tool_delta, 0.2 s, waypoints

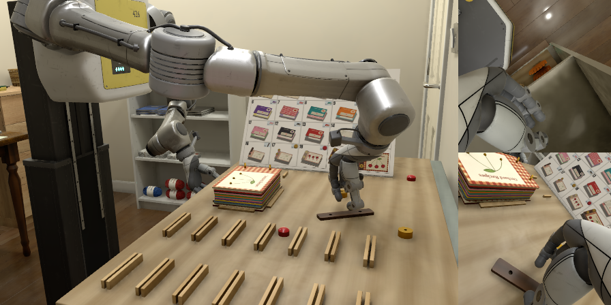R 221 319 787, 0 100 -1, -17 1 99, 21, tips 15 24 122, 17 77 123, 7 47 81, -11 43 71. L -39 446 1272, 87 34 -34, 32 -94 -12, 14, tips 16 -36 134, 25 -66 136, 6 -66 135, -11 -67 131. Base. Camera 1198, -1 25 97, 100 4 0

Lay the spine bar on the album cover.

R499504514500500501498t500500500i500500500m500500499r500500500 L500500500500500500501t499501500m500501500 B501500500
